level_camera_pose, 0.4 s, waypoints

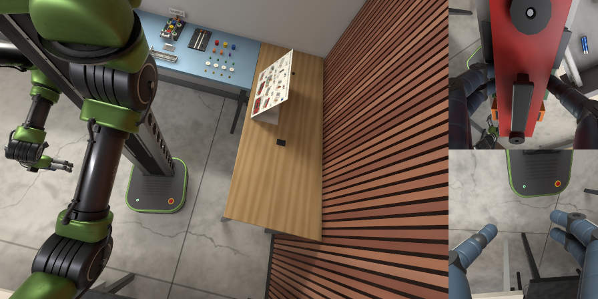R -659 903 261, 16 99 3, 99 -16 1, 62, tips 0 -40 145, 12 39 146, -12 39 146. L -358 442 -323, 0 100 1, -75 0 -66, 46, tips 0 32 145, 12 -29 146, -12 -32 147. Base. Camera 1069, 10 91 40, 99 -11 0
R335726315516599503599484501062t500500500i500500500m500500500 L411611169500600501425500434046t500500500i500500500m500500500 B500500500

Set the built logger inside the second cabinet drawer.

R335726316516599503599484501062t500499500i500499500 L411609170500600500425500434031t500475492i500517495m500522494 B507499496
